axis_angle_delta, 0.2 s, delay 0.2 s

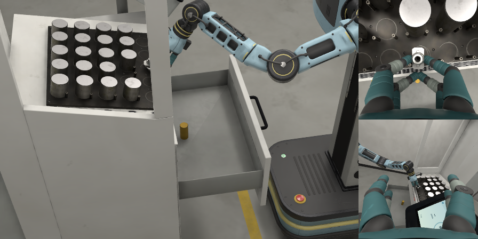R 518 -314 616, 24 97 -7, 92 -21 33, 112, tips 19 -66 131, 19 66 131, -19 66 131, -19 -66 131. L 678 58 338, 57 -5 -82, -12 -99 -2, 17, tips 18 16 130, 19 -18 131, -19 -5 126, -19 5 126. Camera 791 1506 1484, -9 -71 -70, -99 15 -3

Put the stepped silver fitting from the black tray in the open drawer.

right position: 0.0 0.0 0.0; rotation: -0.60 -0.79 -0.12 0.1
left position: -2.7 0.8 3.3; rotation: 0.71 0.37 -0.60 0.8; gripper: 0.3; thumb: 0.0 -2.9 -1.5; index: 0.0 4.3 -2.9; middle: 0.0 2.8 -2.0; ring: 0.0 -2.8 -2.0
